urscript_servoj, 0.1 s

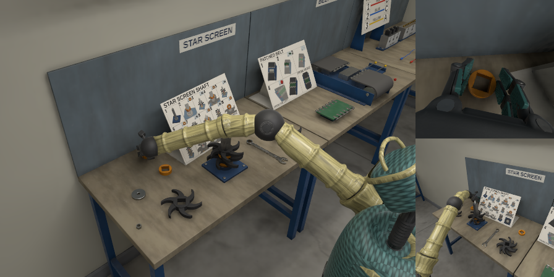R joints 121 2 25 59 99 57 94, 1086 -185 32, 55 -53 -64, -69 -72 0, 56. Torso joints 330. Base. Camera 212 806 1062, 39 -70 -60, -87 -49 0
servoj([2.1151, 0.0301, 0.4395, 1.0314, 1.7358, 1.0027, 1.6419])
rq_move(128)
set_torso([0.330])
set_base([0.000, 0.000, 0.0000])

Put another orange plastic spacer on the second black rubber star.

servoj([2.1247, 0.0302, 0.4442, 1.0288, 1.7431, 1.0173, 1.6359])
rq_move(150)
set_base([0.000, 0.000, 0.0002])
